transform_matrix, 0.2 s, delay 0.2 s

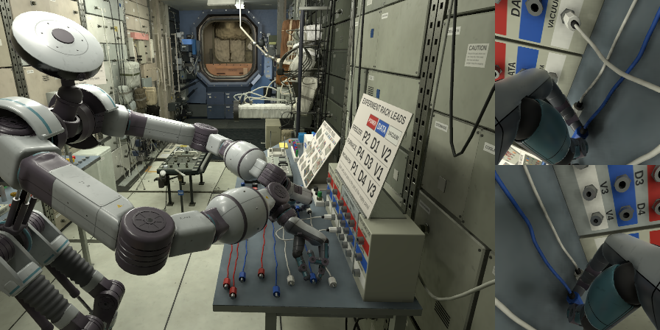R 891 -191 27, 1 -65 -76, 100 2 0, 2, tips 21 42 152, 24 75 155, 9 54 86. L 888 259 26, -2 64 -77, -100 -3 0, 2, tips 21 -43 153, 24 -76 155, 9 -54 87. Base. Camera 746 -1047 653, -5 95 -32, 100 5 -1
right matrix: -0.018 1.000 0.012 0.891 0.762 0.022 -0.647 -0.191 -0.647 -0.003 -0.762 0.027; gripper: 0.002; thumb: 0.021 0.042 0.152; index: 0.024 0.075 0.155; middle: 0.009 0.054 0.086
left matrix: 0.017 -1.000 -0.019 0.888 -0.766 -0.025 0.642 0.259 -0.643 0.004 -0.766 0.026; gripper: 0.002; thumb: 0.021 -0.043 0.153; index: 0.024 -0.076 0.155; middle: 0.009 -0.054 0.087
base: 0.000 0.000 0.000

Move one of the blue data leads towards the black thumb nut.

right matrix: -0.012 1.000 0.006 0.871 0.763 0.013 -0.646 -0.161 -0.646 -0.003 -0.763 0.050; gripper: 0.000; thumb: 0.023 0.052 0.150; index: 0.026 0.063 0.151; middle: 0.009 0.054 0.080
left matrix: 0.007 -1.000 -0.010 0.868 -0.766 -0.011 0.643 0.283 -0.643 0.003 -0.766 0.051; gripper: 0.000; thumb: 0.022 -0.055 0.149; index: 0.026 -0.061 0.150; middle: 0.009 -0.054 0.080
